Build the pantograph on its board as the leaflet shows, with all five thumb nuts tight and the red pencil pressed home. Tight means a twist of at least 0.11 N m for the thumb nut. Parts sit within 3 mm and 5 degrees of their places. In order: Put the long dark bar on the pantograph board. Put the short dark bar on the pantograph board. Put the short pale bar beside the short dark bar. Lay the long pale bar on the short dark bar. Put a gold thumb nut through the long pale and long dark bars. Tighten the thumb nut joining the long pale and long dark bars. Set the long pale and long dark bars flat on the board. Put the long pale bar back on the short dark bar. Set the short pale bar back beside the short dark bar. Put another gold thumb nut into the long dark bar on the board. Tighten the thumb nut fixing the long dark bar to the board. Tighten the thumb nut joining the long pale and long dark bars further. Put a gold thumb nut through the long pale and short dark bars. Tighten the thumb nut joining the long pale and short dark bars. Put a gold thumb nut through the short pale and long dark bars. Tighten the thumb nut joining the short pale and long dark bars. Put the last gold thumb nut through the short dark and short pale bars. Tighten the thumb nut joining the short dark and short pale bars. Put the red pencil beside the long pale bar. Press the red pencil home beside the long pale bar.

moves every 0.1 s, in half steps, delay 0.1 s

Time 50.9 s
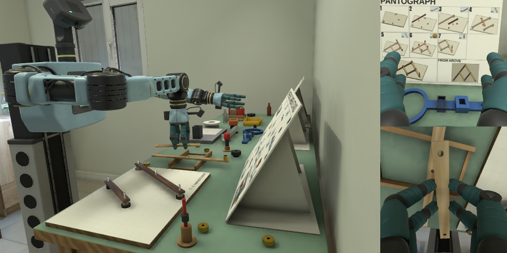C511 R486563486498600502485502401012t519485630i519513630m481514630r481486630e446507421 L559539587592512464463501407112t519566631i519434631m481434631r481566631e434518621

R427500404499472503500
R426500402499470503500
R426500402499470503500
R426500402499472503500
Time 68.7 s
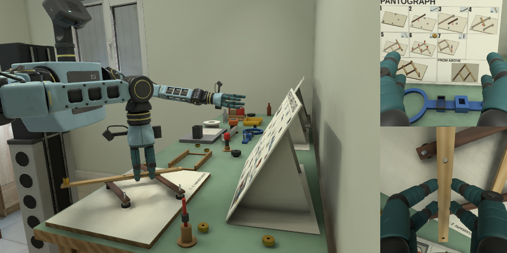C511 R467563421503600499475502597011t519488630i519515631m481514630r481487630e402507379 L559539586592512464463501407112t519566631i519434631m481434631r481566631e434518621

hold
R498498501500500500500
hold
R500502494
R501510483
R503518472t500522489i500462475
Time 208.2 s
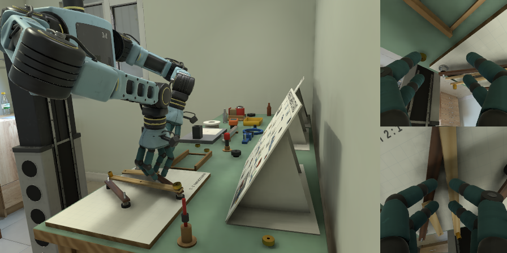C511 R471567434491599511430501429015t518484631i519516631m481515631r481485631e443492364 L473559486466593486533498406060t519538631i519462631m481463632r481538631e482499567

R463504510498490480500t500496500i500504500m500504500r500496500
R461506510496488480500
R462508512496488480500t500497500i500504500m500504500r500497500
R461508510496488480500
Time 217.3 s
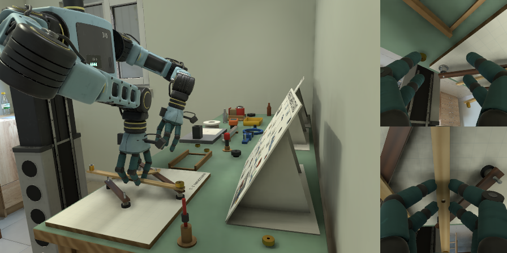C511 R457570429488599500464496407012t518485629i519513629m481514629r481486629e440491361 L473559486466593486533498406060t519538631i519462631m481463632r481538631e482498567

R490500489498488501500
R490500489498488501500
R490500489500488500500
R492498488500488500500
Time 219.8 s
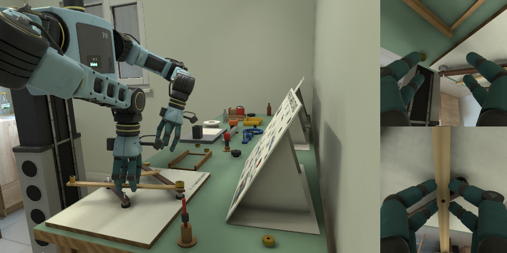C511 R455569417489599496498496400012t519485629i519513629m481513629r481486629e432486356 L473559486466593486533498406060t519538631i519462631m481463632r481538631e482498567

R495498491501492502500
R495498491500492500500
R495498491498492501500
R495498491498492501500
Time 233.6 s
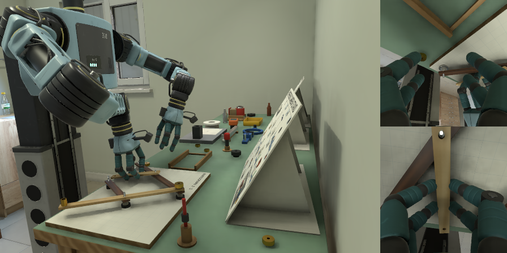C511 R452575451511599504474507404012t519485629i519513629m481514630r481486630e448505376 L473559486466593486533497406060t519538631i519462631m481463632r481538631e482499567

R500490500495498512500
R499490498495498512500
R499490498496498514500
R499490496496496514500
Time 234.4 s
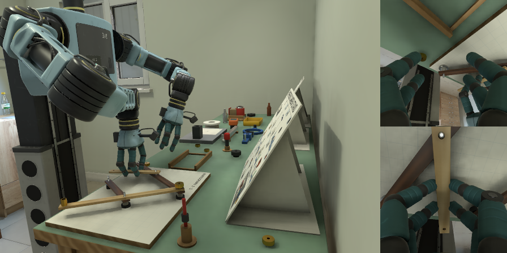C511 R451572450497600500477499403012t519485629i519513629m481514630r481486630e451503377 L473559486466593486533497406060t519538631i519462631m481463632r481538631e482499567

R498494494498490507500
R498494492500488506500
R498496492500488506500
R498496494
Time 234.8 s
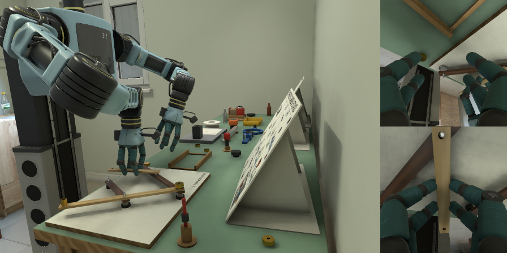C511 R451571449491600498483497402012t519485629i519513629m481514630r481486630e451502377 L473559486466593486533497406060t519538631i519462631m481463632r481538631e482499567

hold
hold
hold
R499500496498496501500
R498500494499490503500
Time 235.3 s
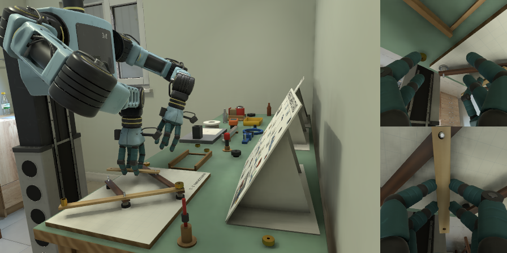C511 R451570449490599498486496401012t519485629i519513629m481514630r481486630e451502377 L473559486466593486533497406060t519538631i519462631m481463632r481538631e482499567

R499498492499486503500
R499498490499486503500
R499498490498488501500
R498498492498490501500
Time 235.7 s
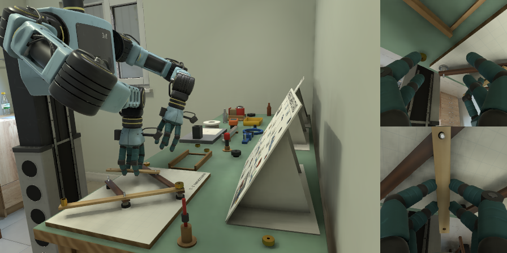C511 R451570447488599496493496400012t519485629i519513629m481514630r481486630e452501376 L473559486466593486533497406060t519538631i519462631m481463632r481538631e482499567

R498498494500490500500
R500500494500490500500
R500500494500490500500
R498500494500490500500
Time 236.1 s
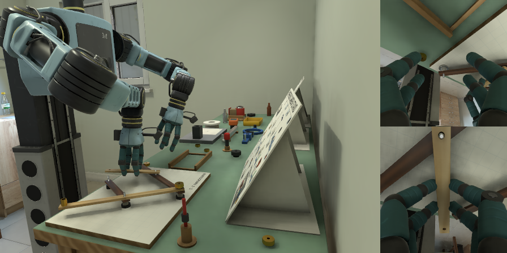C511 R451570446488599495499495400012t519485629i519513629m481514630r481486630e452500376 L473559486466593486533497406060t519538631i519462631m481463632r481538631e482499567

R498498492500490500500
R498498492500488500500
R499498492500488500500
R499500492500488500500
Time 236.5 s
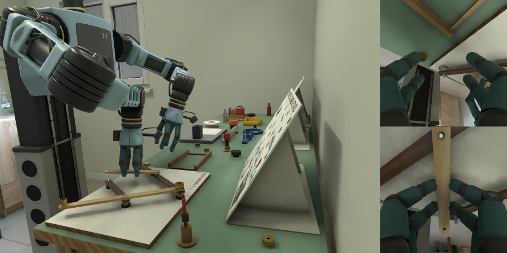C511 R452570445489599495505495400012t519485629i519513629m481514630r481486630e452499375 L473559486466593486533497406060t519538631i519462631m481463632r481538631e482499567

Re504490499
hold
hold
Rt500517493r500531481
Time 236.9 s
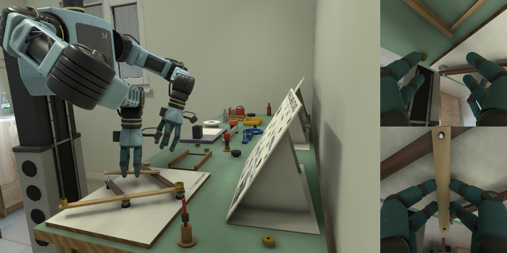C511 R452570444489599494510495401012t519485629i519513629m481514630r481486630e452498374 L473559486466593486533497406060t519538631i519462631m481463632r481538631e482499567

hold
hold
R497498499500496500500
R497500499501494502500
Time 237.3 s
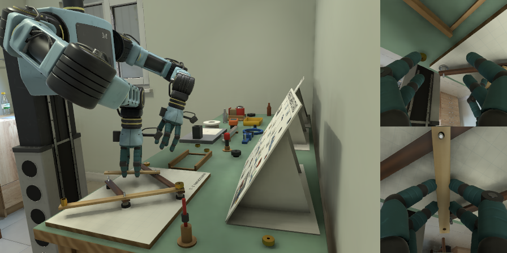C511 R452570444489599494510495401012t519485629i519513629m481514630r481486630e452497375 L473559486466593486533497406060t519538631i519462631m481463632r481538631e482499567

R497500497501492502500
R498500494501492502500
R498498494500492500500
R498498494500490500500
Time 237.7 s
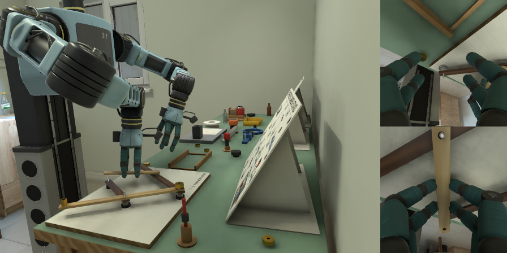C511 R452570443488599494515495401012t519485629i519513629m481514630r481486630e452497374 L473559486466593486533497406060t519538631i519462631m481463632r481538631e482499567

R498500494500490500500
R498500494500490500500
hold
hold
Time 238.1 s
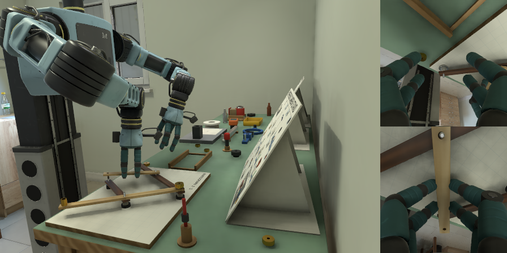C511 R452570442488599493520495402012t519485629i519513629m481514630r481486630e452496374 L473559486466593486533497406060t519538631i519462631m481463632r481538631e482499567

hold
R500500500499500498500
hold
R500502500501500496500
hold
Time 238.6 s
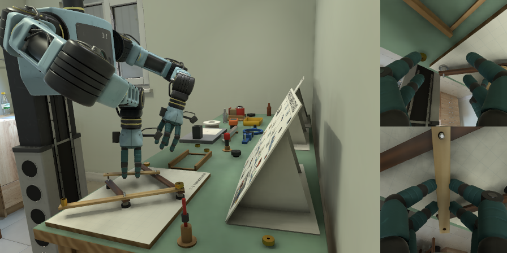C511 R452570442489599493521495402012t519485629i519513629m481514630r481486630e452496374 L473559486466593486533497406060t519538631i519462631m481463632r481538631e482499567

R498504501501500496500
R498502501501500496500
R496504501501500496500
R496502499501500496500
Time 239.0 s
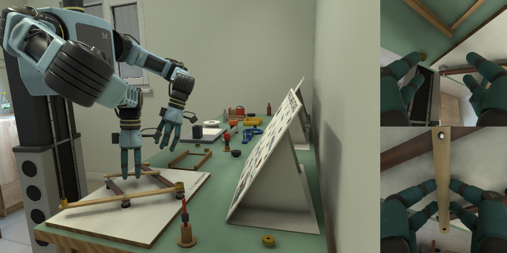C511 R452571442492599493521495402012t519485629i519513629m481514630r481486630e452496373 L473559486466593486533497406060t519538631i519462631m481463632r481538631e482499567

R496504499501500496500
hold
R498502501501500497500
hold
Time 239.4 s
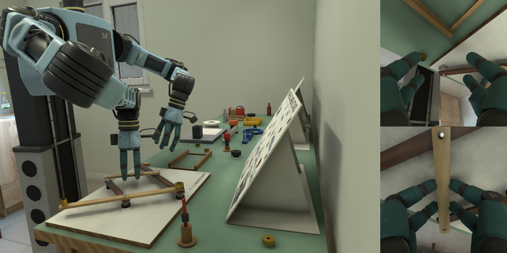C511 R452572442494600494521495402012t519485629i519513629m481514630r481486630e451497373 L473559486466593486533497406060t519538631i519462631m481463632r481538631e482499567

hold
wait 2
R497502499501500497500
R497504499
R497506499
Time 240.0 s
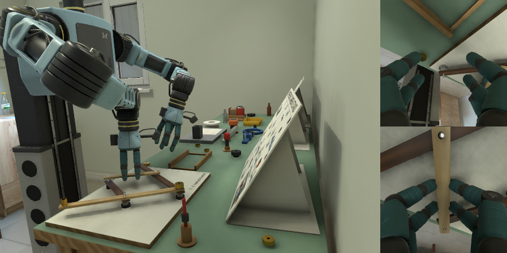C511 R452572442494600494521496402012t519485629i519513629m481514630r481486630e451497373 L473559486466593486533497406060t519538631i519462631m481463632r481538631e482499567

R497504499501500497500
R497504499501500496500
hold
R496502501
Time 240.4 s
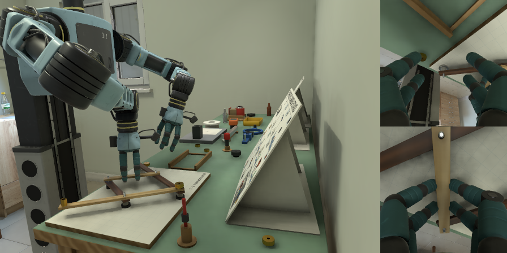C511 R452573442496600495521496402012t519485629i519513629m481514630r481486630e450497372 L473559486466593486533497406060t519538631i519462631m481463632r481538631e482499567

R498502501499500498500
hold
hold
hold
hold
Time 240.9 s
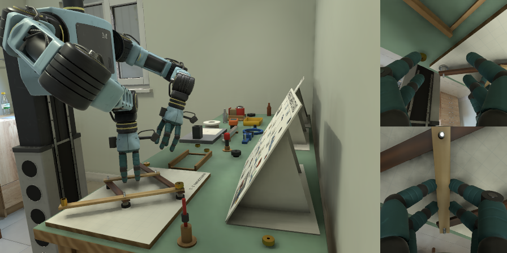C511 R452573442497600495521496402012t519485629i519513629m481514630r481486630e450498372 L473559486466593486533497406060t519538631i519462631m481463632r481538631e482499567

hold
Rt500515494i500475487m500473485r500528483
Rt500511496i500479490m500477488r500524487
Rt500508498i500486494m500484493r500518492
Rt500503499i500495498m500494498r500506498
Rt500499500i500501500m500501500r500499500
Ri500501500m500501500r500499500
hold
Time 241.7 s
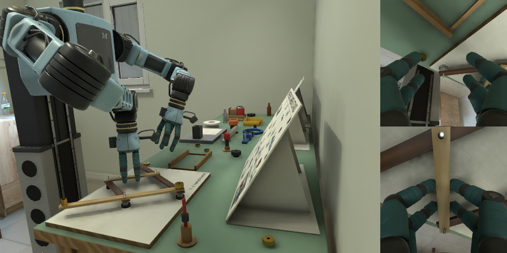C511 R452573442497600495521496402015t519483630i519515630m481516630r481484630e450498372 L473559486466593486533497406060t519538631i519462631m481463632r481538631e482499567

hold
Rt500497500i500503500m500503500r500497500
Rr500497499
hold
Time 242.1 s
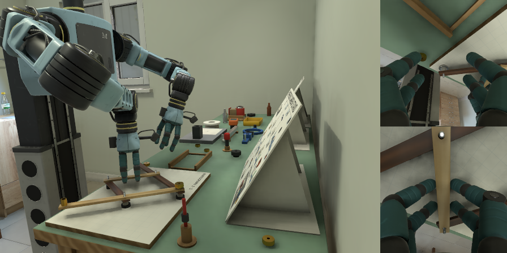C511 R452573442497600495521496402019t519482630i519517630m481518630r481482630e450498372 L473559486466593486533497406060t519538631i519462631m481463632r481538631e482499567

Rt500498500i500504500m500503500r500497500
Rt500498501i500504501m500503501r500497501
Rt500498501m500503501r500497501
Rt500498501i500502501
Rm500502500
Ri500501500r500499500
Ri500501500
hold
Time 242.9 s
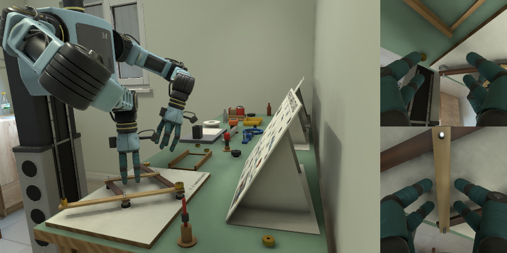C511 R452573442497600495521496402029t519478631i519522631m481523631r481478631e450498372 L473559486466593486533497406060t519538631i519462631m481463632r481538631e482499567

R498496501t500499500i500501500r500499500
R500490500
R500484500t500499500i500501500m500501500r500499500
R500480500t500499500i500501500
R501470497t500499500i500501500m500501500r500499500
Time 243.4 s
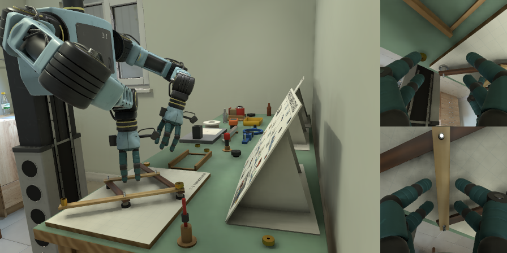C511 R452572442497600495521496402031t519477631i519523631m481523631r481477631e450497372 L473559486466593486533497406060t519538631i519462631m481463632r481538631e482499567

R505456496i500501500m500501500
R511442494t500499500i500501500m500501500r500498500
R515434493i500501500
R523440486500508500500
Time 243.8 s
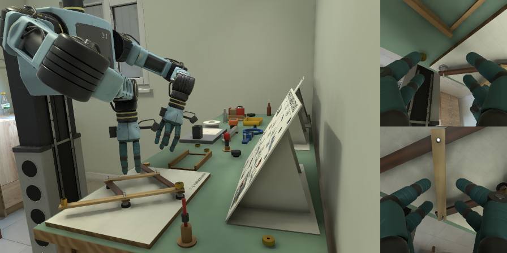C511 R453564441498600495521496402033t519475631i519524631m481524631r481475631e451494371 L473559486466593486533497406060t519538631i519462631m481463632r481538631e482499567

R538456473502520499500
R550472461502534499500
R557480454502542499500
R559482454502544499500
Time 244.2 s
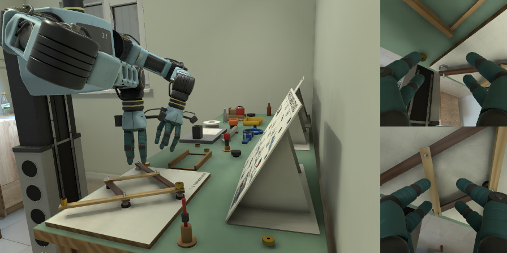C511 R460557437497600497508497400033t519475631i519525631m481525631r481475631e448489367 L473559486466593485533497406060t519538631i519462631m481463632r481538631e482499567

R561480455503544497500
R559480456503544497500
R559478454503544497500
R557478454502544499500
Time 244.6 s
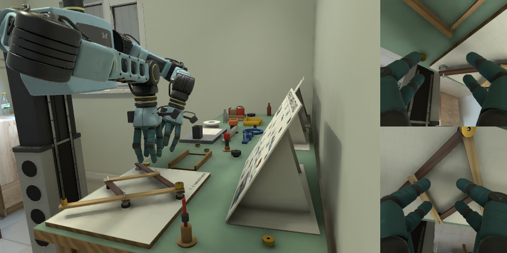C511 R470553430497600499482499402033t519475631i519525631m481525631r481475631e444486362 L473559486466593485533497406060t519538631i519462631m481463632r481538631e482499567

R557478454502542499500
R557480456502542499500
R559480456501544497500
R547484464501536497500
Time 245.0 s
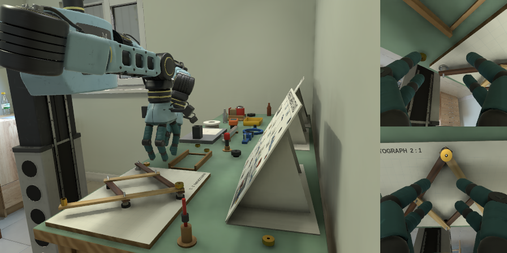C511 R480550422497600502458500409033t519475631i519525631m481525631r481475631e441484360 L473559486466593486533497406060t519538631i519462631m481463632r481538631e482499567

R528490476501522497500
hold
hold
R499498503
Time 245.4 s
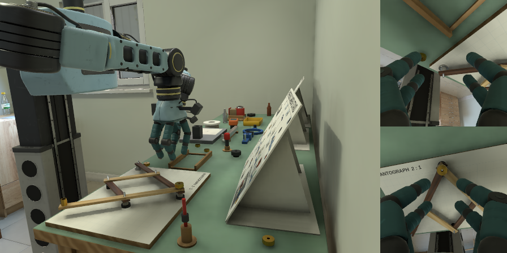C511 R485549418498600503447501415033t519475631i519525631m481525631r481475631e440483359 L473559485466593486533498406060t519538631i519462631m481463632r481538631e482499567

hold
hold
R498498501 L498498501
Re502498499 Le503502501
Re502504499 Le503508501
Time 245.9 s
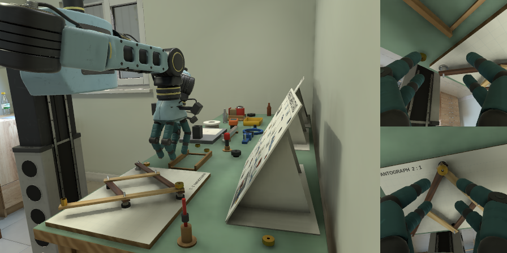C511 R486548419499600503447501415033t519475631i519525631m481525631r481475631e440483359 L473559486466593486533498406060t519538631i519462631m481463632r481538631e482499567

R498498501e502512499 L498498501e505516503
Re502520499 Le505522503
Re502526499 Le507526502
Re502528499 Le507530502
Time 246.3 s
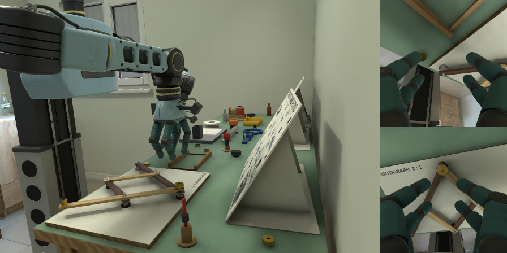C511 R485548419499600503447502415033t519475631i519525631m481525631r481475631e440484359 L473559486466593485533497406060t519538631i519462631m481463632r481538631e483501567

R498498501e502532499 Le507532502
Re502532499 Le507534502
Re504532499 Le506534500
Re504532501 Le508534499
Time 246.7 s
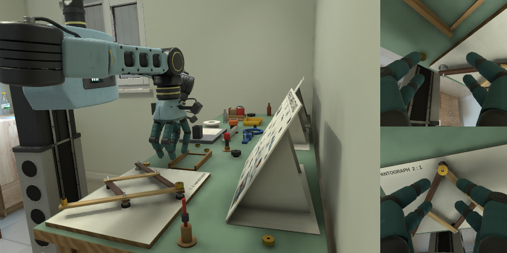C511 R486548419499600503447502415033t519475631i519525631m481525631r481475631e440489358 L473559486467593485534497406060t519538631i519462631m481463632r481538631e484506568

Re504534501 Le508534499
Re504534501 Le508534499
R498500501e504530501 Le508532498
Re505526503 Le506526498
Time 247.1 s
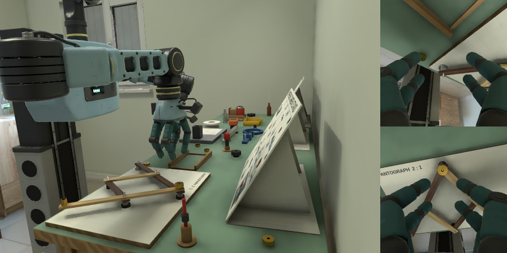C511 R485548419499600503447502415033t519475631i519525631m481525631r481475631e440495358 L473559486467593485534497406060t519538631i519462631m481463632r481538631e485511568

Re505522503 L498502501e506522498
R498502501
hold
R498500501
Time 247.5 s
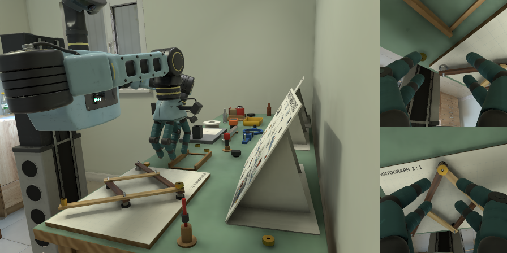C511 R485548419499600503447502415033t519475631i519525631m481525631r481475631e441498358 L473559486466593485534497406060t519538631i519462631m481463632r481538631e486515568

hold
hold
R507500483500514500500
R518500465500528500500
R526500450500540500500
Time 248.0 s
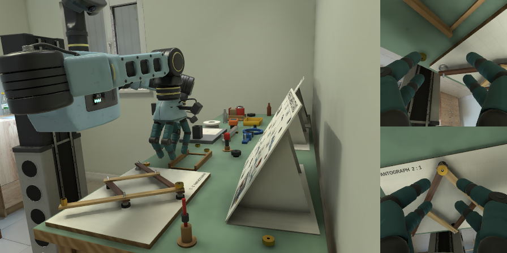C511 R485548419499600503447501415033t519475631i519525631m481525631r481475631e440499358 L473559486466593486533497406060t519538631i519462631m481463632r481538631e486515567

R526500445500544500500
R526500445498544501500
R526500445498544501500
R529498446497542499500
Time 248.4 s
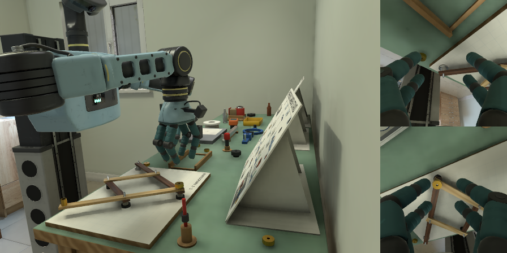C511 R490548410499600503427501431033t519475631i519525631m481525631r481475631e437499356 L473559485466593486533497406060t519538631i519462631m481463632r481538631e486515567

R529498446499542498500
R529498446499542498500
R527498447499542498500
R529498446500542500500
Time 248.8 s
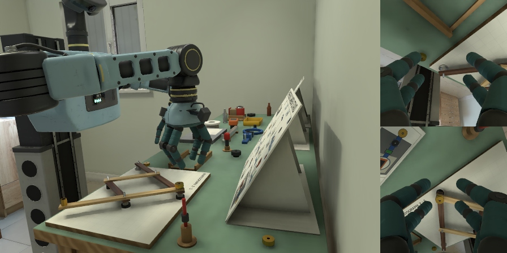C511 R496548401500600503413501452033t519475631i519525631m481525631r481475631e436499355 L473559486466593486533497406060t519538631i519462631m481463632r481538631e486515567

R528498445498542501500
R528498445498544501500
R528500445497544499500
R528500445499542498500
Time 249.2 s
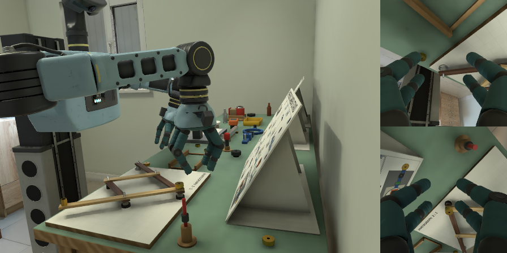C511 R501548392500600503403500475033t519475631i519525631m481525631r481475631e435499355 L473559485466593486533497406060t519538631i519462631m481463632r481538631e486515567

R526502445499542498500
R526500445499542498500
R525500448497544499500
R527504453497544499500
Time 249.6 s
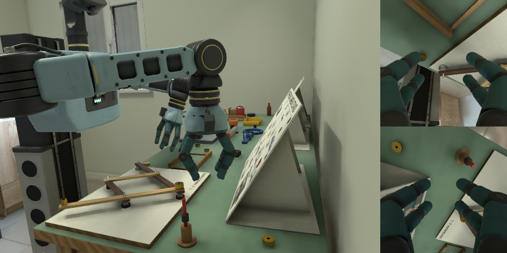C511 R506549383501600503400501500033t519475631i519525631m481525631r481475631e436499355 L473559485466593486533497406060t519538631i519462631m481463632r481538631e486515567

R527512460498546501500
R529518465500546500500
R529520465499546498500
R529518465499548498500
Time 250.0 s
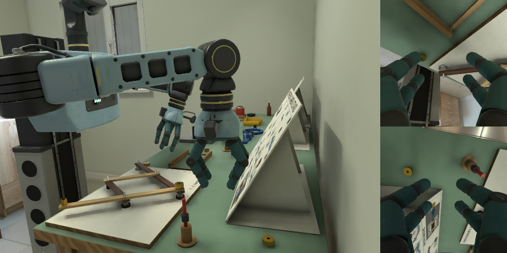C511 R512550375501600503403500526033t519475631i519525631m481525631r481475631e438500357 L473559485466593486533498406060t519538631i519462631m481463632r481538631e486515567

R529518465497548499500
R529516465497548499500
R527518468497546499500
R527518468499548498500
